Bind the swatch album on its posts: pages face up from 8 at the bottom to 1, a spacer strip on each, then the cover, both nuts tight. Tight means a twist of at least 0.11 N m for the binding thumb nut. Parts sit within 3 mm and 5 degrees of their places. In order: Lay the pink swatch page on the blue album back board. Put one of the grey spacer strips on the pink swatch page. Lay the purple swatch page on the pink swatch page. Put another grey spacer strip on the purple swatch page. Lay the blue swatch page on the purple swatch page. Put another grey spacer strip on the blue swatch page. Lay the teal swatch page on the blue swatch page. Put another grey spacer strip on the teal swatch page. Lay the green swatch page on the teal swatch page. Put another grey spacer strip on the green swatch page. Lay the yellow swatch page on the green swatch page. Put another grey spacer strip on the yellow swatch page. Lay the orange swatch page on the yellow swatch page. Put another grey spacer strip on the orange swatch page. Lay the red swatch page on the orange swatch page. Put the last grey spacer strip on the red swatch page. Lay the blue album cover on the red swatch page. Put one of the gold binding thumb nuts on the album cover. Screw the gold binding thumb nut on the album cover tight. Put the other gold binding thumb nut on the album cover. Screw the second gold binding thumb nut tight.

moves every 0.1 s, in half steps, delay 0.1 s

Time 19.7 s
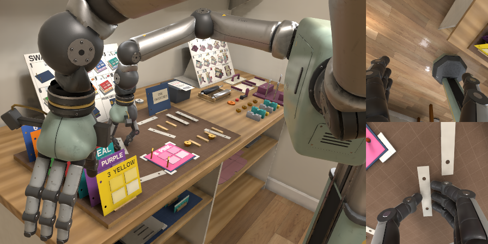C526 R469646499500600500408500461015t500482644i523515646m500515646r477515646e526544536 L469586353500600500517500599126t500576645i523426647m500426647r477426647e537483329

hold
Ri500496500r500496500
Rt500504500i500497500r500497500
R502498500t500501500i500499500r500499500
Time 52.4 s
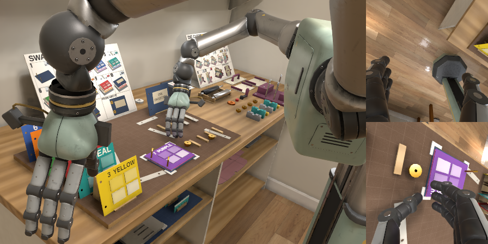C526 R514639518499587450474452416015t500483645i523515646m500516647r477515647e578541576 L470586354500600500517500599126t500576645i523426647m500426647r477426647e537484329

R442494552563514495500e403460458
R455504540550512498500e416476457
R473518524533508500500
R488522514518504500500
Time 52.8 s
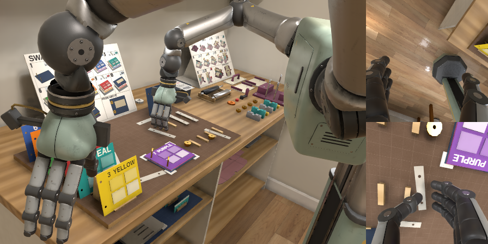C526 R502640530500600492464493407015t500483645i523515646m500516647r477515647e560533568 L469587354500600500517500599126t500576645i523426647m500426647r477426647e537483329

R499520506
hold
R502504499
hold
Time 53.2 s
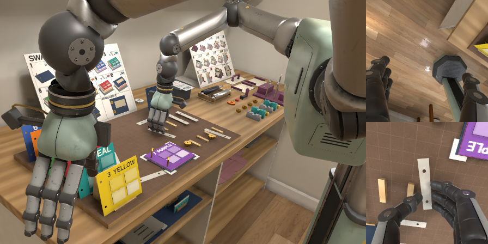C526 R500644533500600500463500407015t500483645i523515646m500516647r477515647e556535566 L469586354500600500517500599126t500576645i523426647m500426647r477426647e537484329

hold
R502506499
R502512500
R502510500
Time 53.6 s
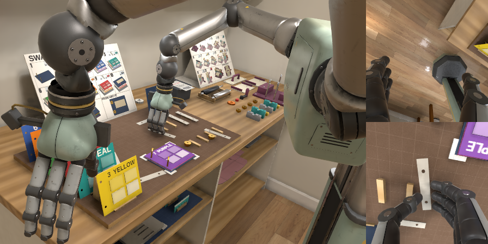C526 R500644532500600500463500407015t500483645i523515646m500516647r477515647e555535566 L469586354500600500517500599126t500576645i523426647m500426647r477426647e537484329

R502506499t500502500i500499500m500497500r500498500
Rt500505500i500495500m500495500r500495500
Rm500495500
Rt500505500i500495500m500496500r500496500
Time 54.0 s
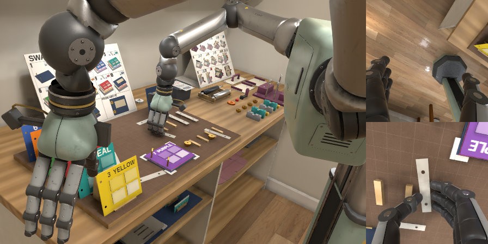C526 R500646532500600500463500407013t500484645i523514647m500514647r477514647e555536565 L469586354500600500517500599126t500576645i523426647m500426647r477426647e537484329

R504502501t500503499i500499499m500498499
R504500499t500508497i500497498m500496498r500496498
R503494497t500511495i500495498m500493498r500494498
R501484486500502500500t500510496m500494498
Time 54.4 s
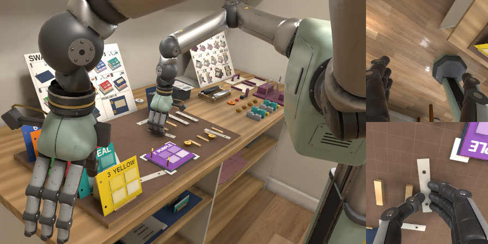C526 R500646532500600500463500407004t500488644i523510646m500510646r477510646e555536565 L469587354500600500517500599126t500576645i523426647m500426647r477426647e537484329

R501476469500506500500r500495498
R504474441500510500500
R504474417500512500500e462486472
R505474398500512498500
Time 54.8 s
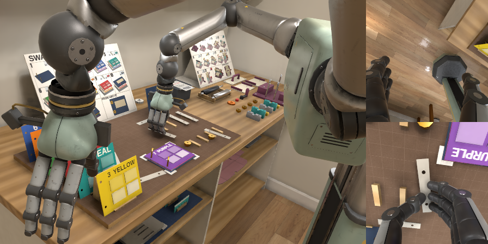C526 R501642525500600500459500409002t500489644i523509646m500509646r477509646e553534564 L469586354500600500517500599126t500576645i523426647m500426647r477426647e537484329

R502474385500514500500
R502474383500516500500
R503474389500516500500e441488440
R503476396500514500500
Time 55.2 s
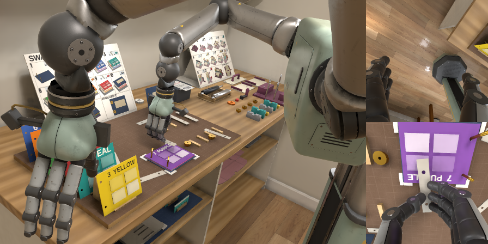C526 R501636501500600501449501414002t500489644i523509646m500509646r477509646e541532554 L469587354500600500517500599126t500576645i523426647m500426647r477426647e537483329

R504480408500512500500
R502490433498508500500
R501498463498506500500
R501502486
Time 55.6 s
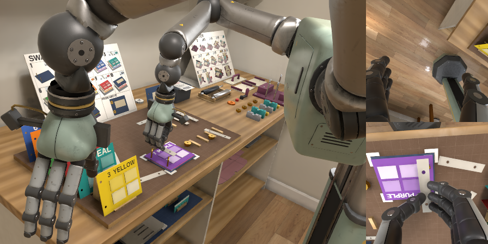C526 R501632481500600501442501419002t500489644i523509646m500509646r477509646e531531541 L469587353500600500517500599126t500576645i523426647m500426647r477426647e537483329

R502504499
hold
hold
hold
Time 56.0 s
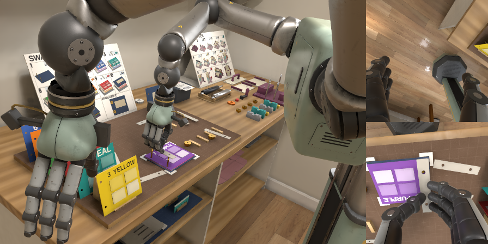C526 R501633479500600500441501420002t500489644i523509646m500509646r477509646e530532540 L469587354500600500517500599126t500576645i523426647m500426647r477426647e537483329

hold
hold
R503500503
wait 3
R502502500
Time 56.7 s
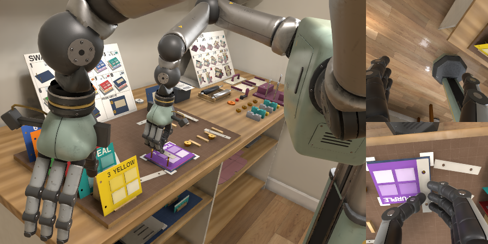C526 R501633480500600500441500420002t500489644i523509646m500509646r477509646e530532540 L469587353500600500517500599126t500576645i523426647m500426647r477426647e537483329

R501504502
R501506502500498500500
R502506500
R502506500
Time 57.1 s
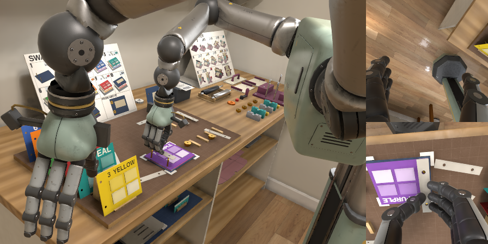C526 R501635480501600500441501419002t500489644i523509646m500509646r477509646e530532540 L469587353500600500517500599126t500576645i523426647m500426647r477426647e537483329

R502504500
R502502500
hold
hold
R501502502
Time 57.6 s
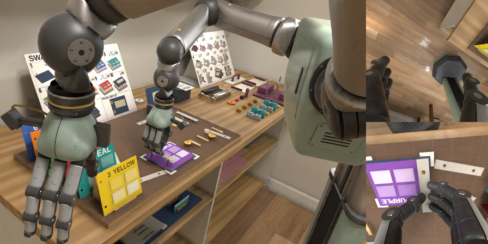C526 R501636480501600500441501419002t500489644i523509646m500509646r477509646e530533540 L469587353500600500517500599126t500576645i523426647m500426647r477426647e537483329

R501508502
R501516502
R502522500
R502524500e495510495
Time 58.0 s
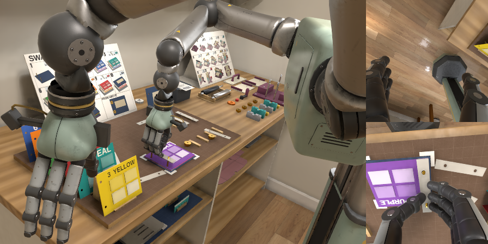C526 R501638480501600500441501419002t500489644i523509646m500509646r477509646e529534540 L469587353500600500517500599126t500576645i523426647m500426647r477426647e537483329

R501524502
R501516502
R502508500
Rt500506497i500498499m500498499r500498499
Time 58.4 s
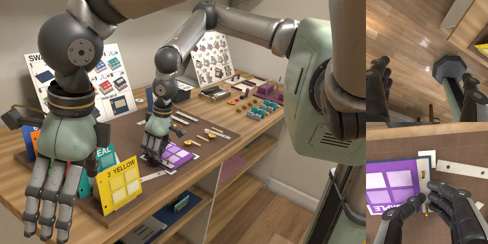C526 R501643480501600500441501419002t500489644i523509646m500509646r477509646e529537539 L469587353500600500517500599126t500576645i523426647m500426647r477426647e537484329

Rt500499499i500503500m500503500r500503500
Rt500494501i500506501m500506501r500506501
Ri500506501m500506501r500506501
Rt500494501m500504500
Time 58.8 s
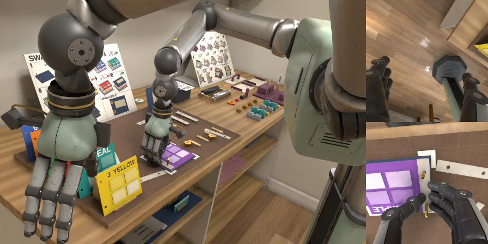C526 R501643480501600500441501419005t500488644i523512646m500511646r477511646e528537539 L469587353500600500517500599126t500576645i523426647m500426647r477426647e537484329

Ri500502500m500502500r500502500
hold
hold
R501492502
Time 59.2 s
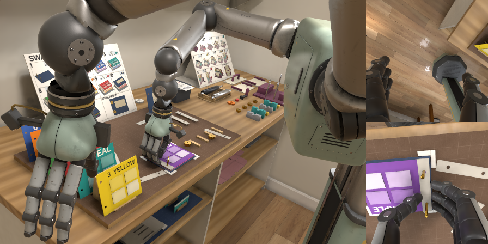C526 R501643480501600500441501419015t500483645i523516647m500515647r477515647e528537539 L469587353500600500517500599126t500576645i523426647m500426647r477426647e537484329

R501480502
R500464502500498502500
R493450504495492505500
R472442512487480511500
